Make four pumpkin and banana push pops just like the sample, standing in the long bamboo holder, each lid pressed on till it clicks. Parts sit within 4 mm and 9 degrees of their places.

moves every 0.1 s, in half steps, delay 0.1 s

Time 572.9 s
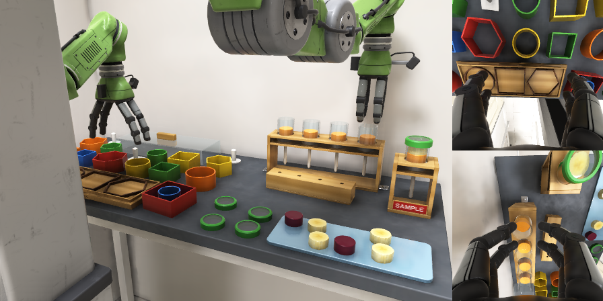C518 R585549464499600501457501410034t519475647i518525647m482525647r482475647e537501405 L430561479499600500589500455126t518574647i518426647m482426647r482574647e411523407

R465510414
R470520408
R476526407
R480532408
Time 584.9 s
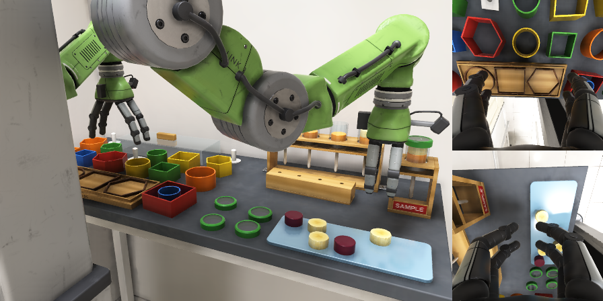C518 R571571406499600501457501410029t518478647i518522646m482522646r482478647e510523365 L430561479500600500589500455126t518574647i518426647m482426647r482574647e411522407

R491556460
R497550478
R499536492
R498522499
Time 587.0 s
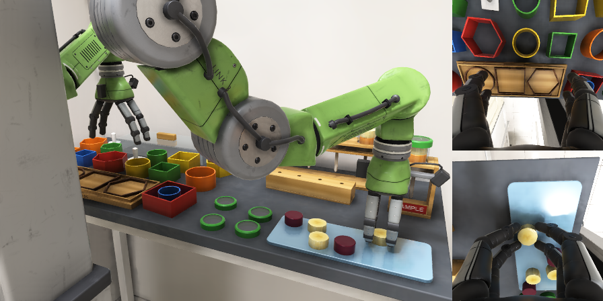C518 R570589399499600500457500410020t518483647i518519646m482518647r482481646e503530360 L430561479499600500589500455126t518574647i518426647m482426647r482574647e411522408

Rt500505500i500496500m500495500r500504500
Rt500501500m500499500r500504501
Ri500501500r500504500
Rt500504498i500497499m500495498r500503499
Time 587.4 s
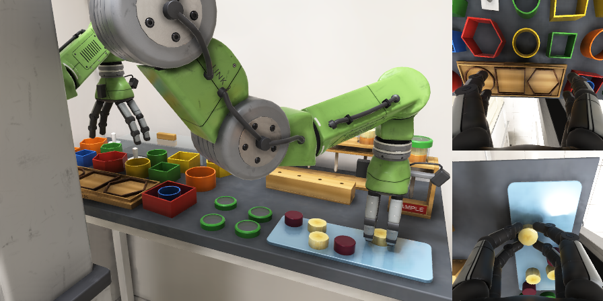C518 R570589399499600500457500410015t518485647i518516647m482516647r482485647e503530360 L430561479499600500589500455126t518574647i518426647m482426647r482574647e411522408

Rt500508497i500494498m500491497r500505497
Rt500506498m500492497r500504498
R498500499
R498498499
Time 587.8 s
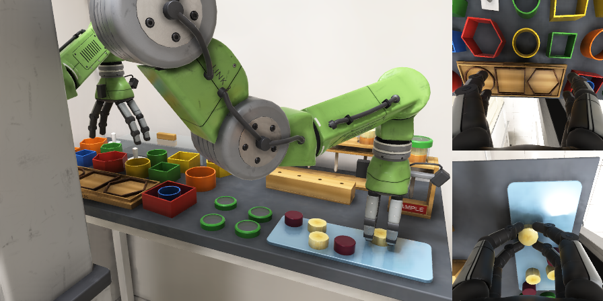C518 R570589399499600500457500410012t519487646i518515646m482515646r482486646e503530360 L430561479499600500589500455126t518574647i518426647m482426647r482574647e411522408

R500490497
R500478497
R498460499r500504498
R500446503
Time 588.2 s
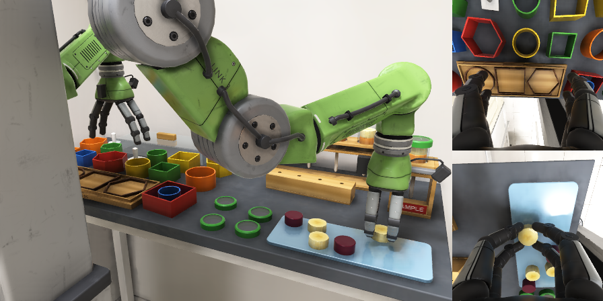C518 R570586399499600500457500410012t519487647i518515646m482515646r482486646e503529360 L430561479499600500589500455126t518574647i518426647m482426647r482574647e411522408

R501434518t500505498i500495498m500493498
R502426540
R501432564
R497446582
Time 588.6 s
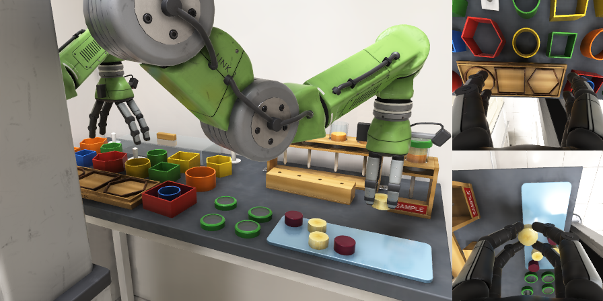C518 R570572405500600501457500410012t519487646i518515646m482514646r482486646e506525363 L430561479499600500589500455126t518574647i518426647m482426647r482574647e411522408

R496452589
R495452590
R496452589
R495454585
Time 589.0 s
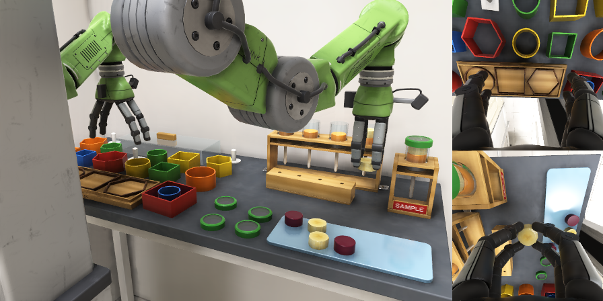C518 R570561425499600500457499410012t519487646i518515646m482514646r482486646e515519373 L430561479499600500589500455126t518574647i518426647m482426647r482574647e411522408

R496452586
R498452587
R498456590
R498460593
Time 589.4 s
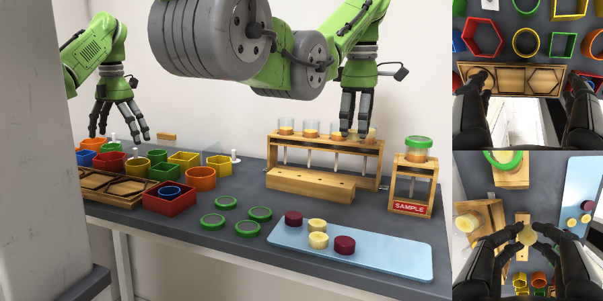C518 R569551445499600500457499410012t519487646i518515646m482514646r482486646e522512386 L430561479499600500589500455126t518574647i518426647m482426647r482574647e411522407

R501468595
R503480594
R505492585
R504500572
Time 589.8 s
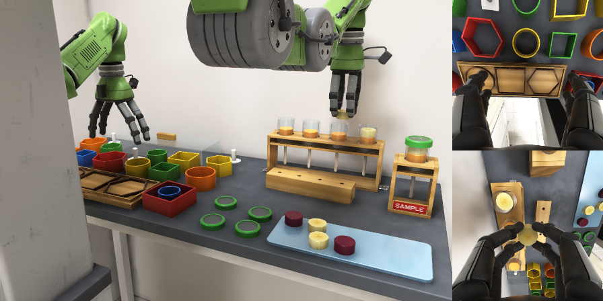C518 R569546466498600499457499410012t519487646i518515646m482514646r482486646e528504403 L430561479499600500589500455126t518574647i518426647m482426647r482574647e411522407

R505510549
R502520527
R501524508
R502520497
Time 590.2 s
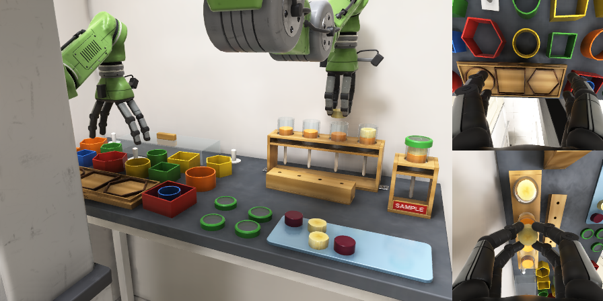C518 R570549476499600499457499410012t519487646i518515646m482514646r482486646e531501412 L430561479499600500589500455126t518574647i518426647m482426647r482574647e411522407

hold
hold
R498500499t499505499i501495498m501494498r501504499
hold
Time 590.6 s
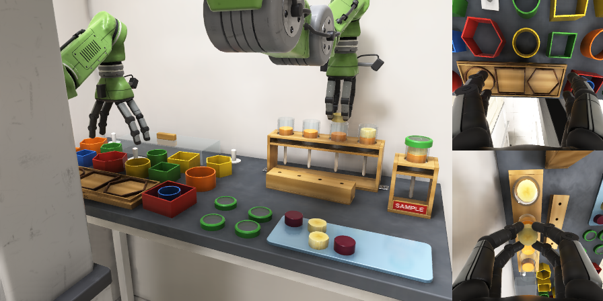C518 R571551476499600500457500410012t519487646i518515646m482514646r482486646e531502412 L430561479499600500589500455126t518574647i518426647m482426647r482574647e411522407

Ri501495498m501494498r501504499
R500498497t499505498i501495498m501494498r501504499
R501498498i501495498m501494498r501504499
R501502498i501495498m501494498r501504498
R501504498i501495498m501494498r501504498
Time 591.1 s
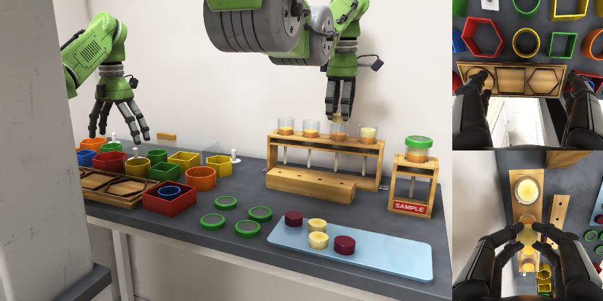C518 R571551476499600500457500410012t519487647i518515646m482514646r482486646e531502412 L430561479499600500589500455126t518574647i518426647m482426647r482574647e411522407

R500504497i501495498m501494498r501504498
R500504497i501495498m501494498r501504499
Ri501495498m501494498r501504499
R498502499i501495498m501494498r501504499
